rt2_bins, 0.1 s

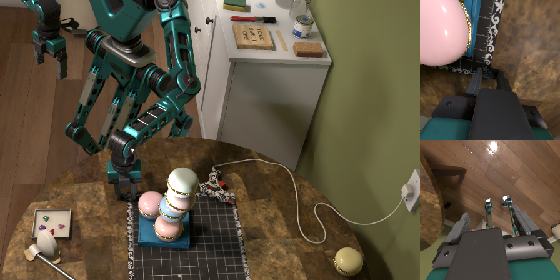R 406 50 189, 0 0 -100, 0 -100 0, 94. L 508 484 14, -5 6 -100, 70 -71 -7, 35. Camera 1373 1267 1368, -62 -38 -68, -62 78 13

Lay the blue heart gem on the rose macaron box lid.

0 128 128 128 128 128 128 0 128 128 128 128 128 128 221
